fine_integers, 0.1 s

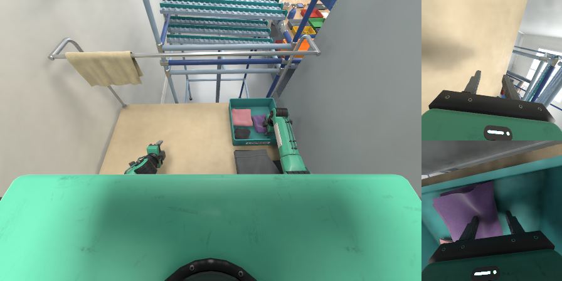R 625 -367 24, 15 0 -99, -99 -2 -15, 62. L 444 270 137, 79 1 -62, 62 1 79, 50. Base. Head 0 62. Camera 118 1 831, 47 0 -88, 0 -100 0
62508,-36741,2449,-21638,21178,-1639,6248,44415,26994,13689,16701,16947,8243,4997,0,0,0,-9,10823

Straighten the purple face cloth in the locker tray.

62986,-36706,2309,-21563,21102,-1791,5353,44417,26985,13696,16696,16950,8234,4997,2,-3,2,-21,10820
